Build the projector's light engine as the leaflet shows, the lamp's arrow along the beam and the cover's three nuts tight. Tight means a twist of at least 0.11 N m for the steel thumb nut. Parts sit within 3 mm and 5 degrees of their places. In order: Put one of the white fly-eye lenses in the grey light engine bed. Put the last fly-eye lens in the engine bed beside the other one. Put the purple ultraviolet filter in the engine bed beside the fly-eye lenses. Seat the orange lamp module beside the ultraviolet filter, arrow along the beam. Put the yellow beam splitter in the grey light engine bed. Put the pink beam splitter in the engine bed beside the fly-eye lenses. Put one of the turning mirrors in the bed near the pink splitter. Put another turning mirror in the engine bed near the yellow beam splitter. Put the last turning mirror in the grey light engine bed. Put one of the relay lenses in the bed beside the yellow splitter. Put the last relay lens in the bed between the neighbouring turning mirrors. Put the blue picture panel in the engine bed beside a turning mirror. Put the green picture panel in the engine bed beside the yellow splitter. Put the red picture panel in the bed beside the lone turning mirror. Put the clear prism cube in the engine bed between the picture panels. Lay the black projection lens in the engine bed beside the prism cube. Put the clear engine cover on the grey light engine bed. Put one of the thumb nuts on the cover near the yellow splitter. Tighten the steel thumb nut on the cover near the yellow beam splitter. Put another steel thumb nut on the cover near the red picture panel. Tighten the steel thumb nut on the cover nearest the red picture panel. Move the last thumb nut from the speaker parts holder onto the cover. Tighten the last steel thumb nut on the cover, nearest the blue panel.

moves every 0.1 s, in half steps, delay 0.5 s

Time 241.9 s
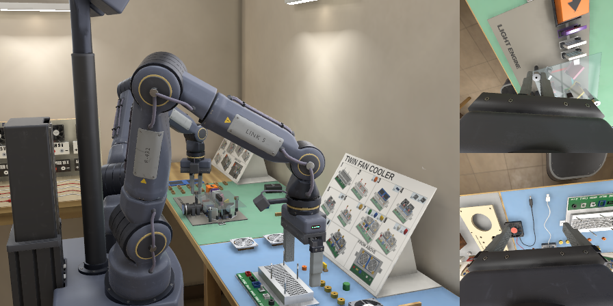C512 R533614487500600500470500595110e465516481 L466638708500600500600500492016e420537661

R620508440501504498460 L499410497500498500500
R623508439501504498462 L501400485500494500500
R625510438499506497500 L508408467500486500500
R623510439499506497500 L521442427500468500500
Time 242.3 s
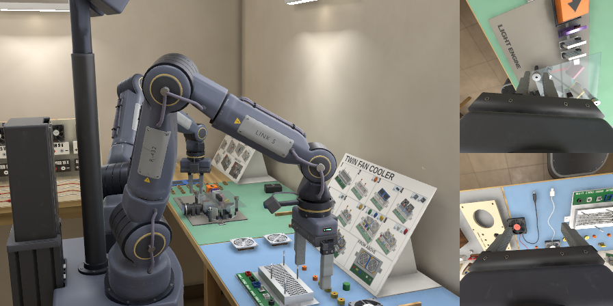C512 R541614483499600500471500596096e473517485 L465637708500600500600500492027e420536660

R612510445501506498500 L532478390498452499500
R584506458501504498500 L537498373498444499500
R555502473 L539500372500442500500
R526498486499502497500 L535500377500442500500
